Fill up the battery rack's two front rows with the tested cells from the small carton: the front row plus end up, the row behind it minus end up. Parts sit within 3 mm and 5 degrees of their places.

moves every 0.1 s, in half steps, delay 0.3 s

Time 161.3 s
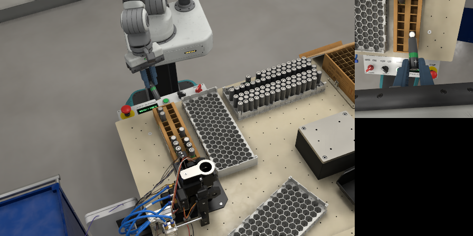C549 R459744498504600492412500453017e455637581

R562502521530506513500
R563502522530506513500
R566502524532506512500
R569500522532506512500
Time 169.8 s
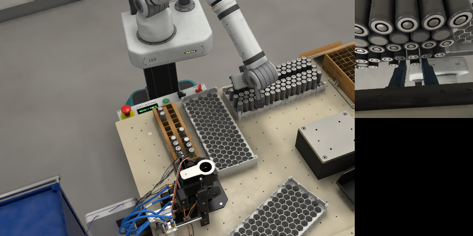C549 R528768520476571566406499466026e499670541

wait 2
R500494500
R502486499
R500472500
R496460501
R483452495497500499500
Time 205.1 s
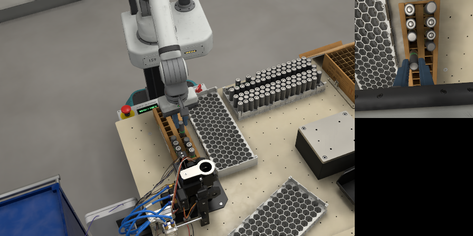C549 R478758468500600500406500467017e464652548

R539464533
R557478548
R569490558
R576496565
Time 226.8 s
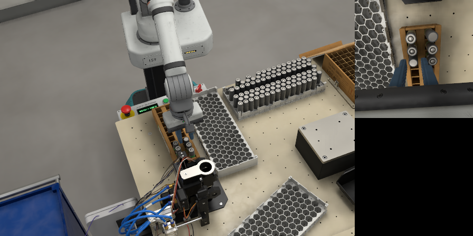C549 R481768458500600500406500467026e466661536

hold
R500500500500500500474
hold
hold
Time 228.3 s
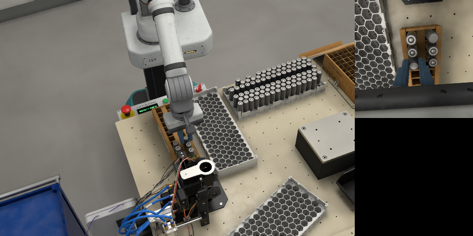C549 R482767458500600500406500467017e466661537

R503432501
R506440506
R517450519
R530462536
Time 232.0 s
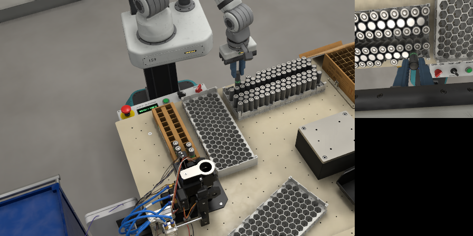C549 R527757515500600500406500467017e479643572

R501516497
R500514500
R498508501
R498504501
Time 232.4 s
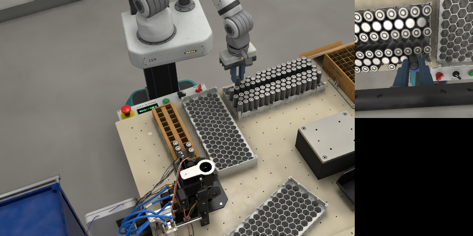C549 R527763515500600500406500467017e482644569

hold
R500502500
R500500500
hold
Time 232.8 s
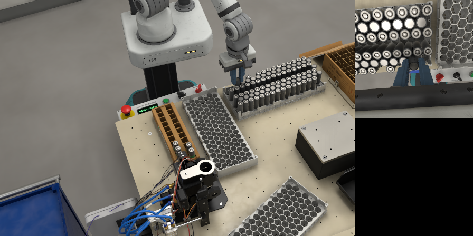C549 R527764515500600500406500467017e482645569

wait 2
R500500500
R501502502
R501504502
R500504500
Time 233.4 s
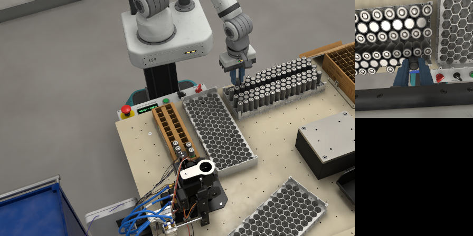C549 R527764515500600500406500467017e482645569

R499504498
R500504500
R500504500
R500504500
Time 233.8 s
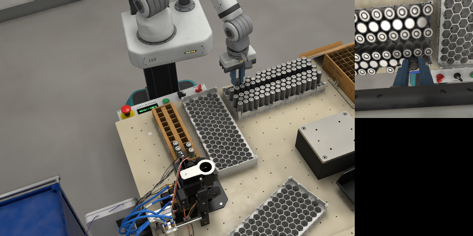C549 R527765515500600500406500467017e483645569

R500504500
R501504502
hold
hold
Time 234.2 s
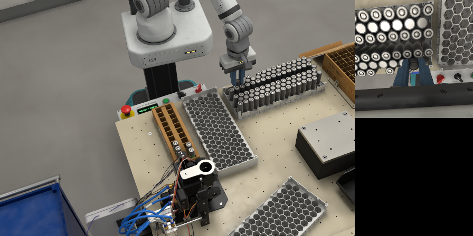C549 R527766515500600500406500467017e483645568

R500500500
hold
R500500500500500500514
R500500500500500500509
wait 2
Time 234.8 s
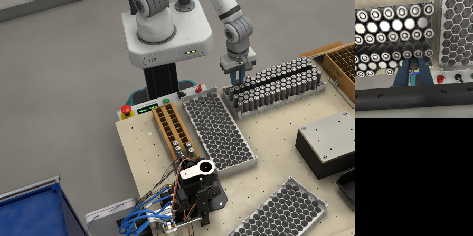C549 R527767515500600500406500467017e483646568

hold
hold
R501492502
R500482500
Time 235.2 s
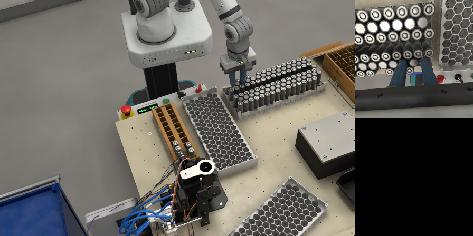C549 R527767515500600500406500467026e483646568

R496470495
R489462487
R479466469
R466476451
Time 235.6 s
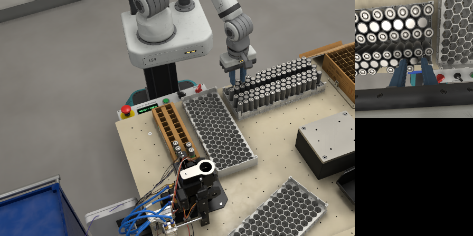C549 R527764515500600500406500466026e483645569

R453488432
R443494422
R439498417
R438498414
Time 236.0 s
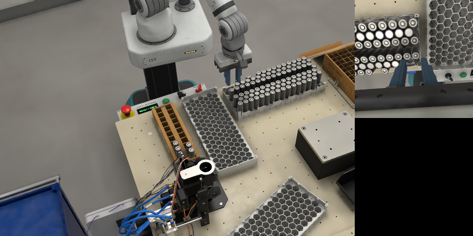C549 R521758506500600500406500466026e479644569

R438500414
R438502414
R440502415
R441500417
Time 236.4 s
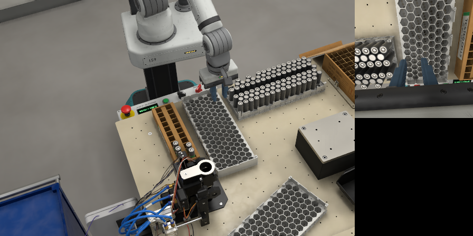C549 R507757486500600501406500466026e475648557

R441498417
R440498419
R444500424
R448502431
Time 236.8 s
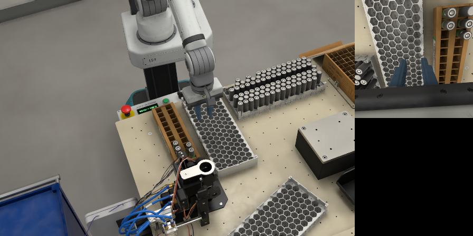C549 R494757468500600501406500467026e471654546

R455506437
R459510444
R467520454
R473530465
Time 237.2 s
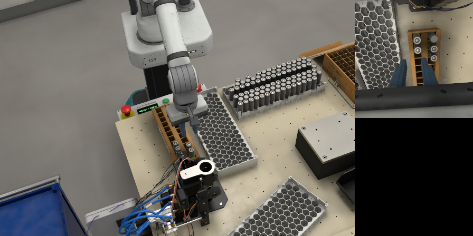C549 R484758454500600501406500467026e467660538

R486536477
R494536489
R499530498
R500524500
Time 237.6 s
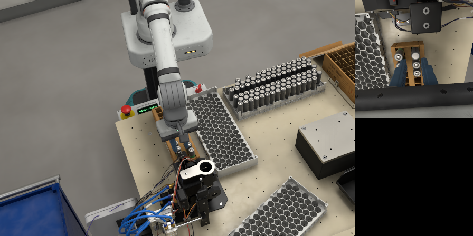C549 R477764444500600501406500466026e465668529

R500516500
R501508502
R501504502
hold
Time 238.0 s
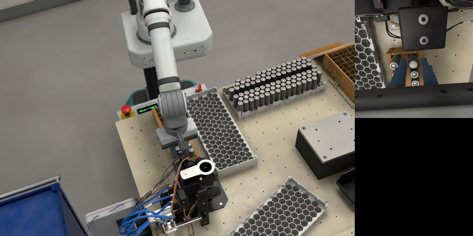C549 R477769444500600500406500467026e465670527

hold
R500498500500500500474
hold
hold
hold
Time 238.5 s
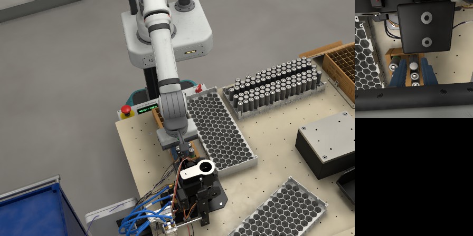C549 R477770444500600500406500467026e465671527

hold
hold
hold
hold
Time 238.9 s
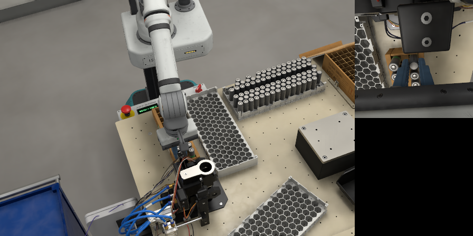C549 R477770444500600500406500467017e465671527

R500492500
R500480500
R500462500
R501448502
R500436500
R498428501
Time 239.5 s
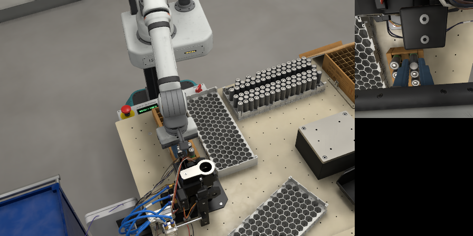C549 R477766444500600500406500467017e465669528

R501430504
R507442513
R519456531
R531468553
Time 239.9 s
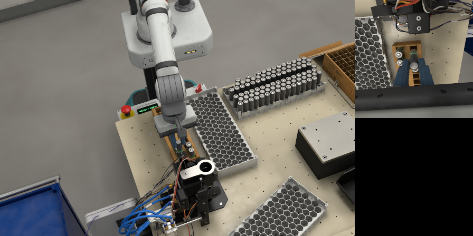C549 R477753444500600500406500467017e464666531

R545480573
R553494583
R556502588
R558504588
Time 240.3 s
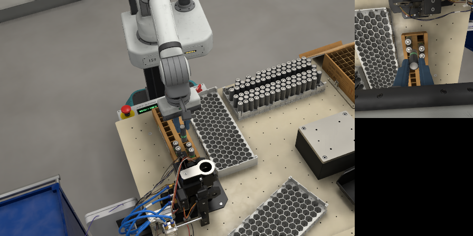C549 R483744455500600500406500467017e466657542

R560504587
R560502587
R559500590
R557498590
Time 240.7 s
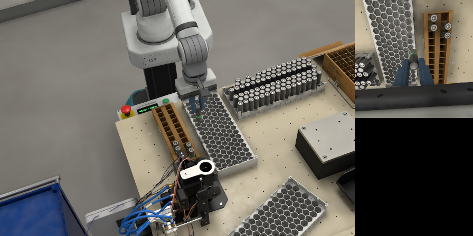C549 R496745474499600500406499467017e470648554

R555496585
R552496577
R548500570
R543502563
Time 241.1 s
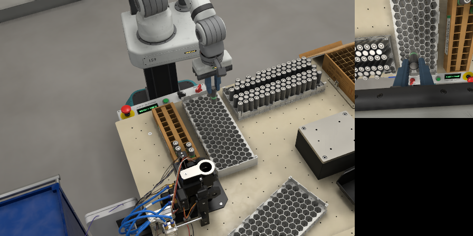C549 R508745493499600500406499467017e472643566

R539504556
R532506550
R527510541
R521516531
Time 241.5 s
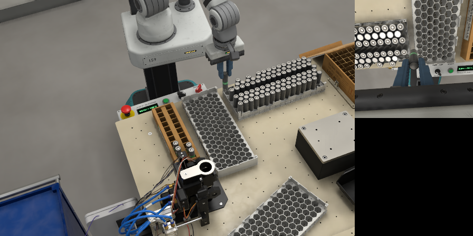C549 R518746506499600500406499467017e473641574

R512522517
R504522505
R498516501
R498510501
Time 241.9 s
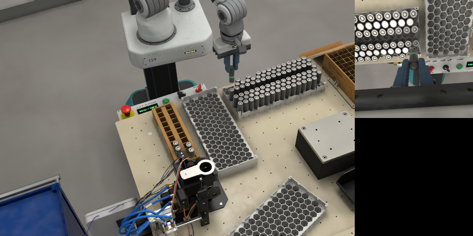C549 R522749513500600500406500466017e475640576

hold
R500502500
hold
hold
